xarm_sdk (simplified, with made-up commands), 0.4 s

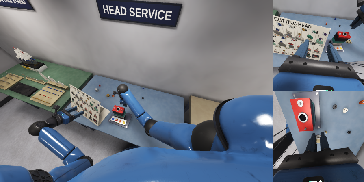R 506 -16 1017, 0 0 -100, 91 -42 0, 16. L 491 341 1101, 61 -55 -57, -67 -74 0, 64. Base. Camera 102 -17 1745, 58 -14 -80, -24 -97 0
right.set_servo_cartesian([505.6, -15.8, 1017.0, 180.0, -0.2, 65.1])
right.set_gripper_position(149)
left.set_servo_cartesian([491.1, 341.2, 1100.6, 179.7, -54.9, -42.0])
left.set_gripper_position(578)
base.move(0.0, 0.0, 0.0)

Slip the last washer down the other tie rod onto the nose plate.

right.set_servo_cartesian([472.6, 16.9, 1017.9, 180.3, 0.0, 58.0])
right.set_gripper_position(0)
left.set_servo_cartesian([491.2, 340.9, 1100.7, 179.7, -54.9, -42.0])
base.move(0.1, 0.1, 0.0)
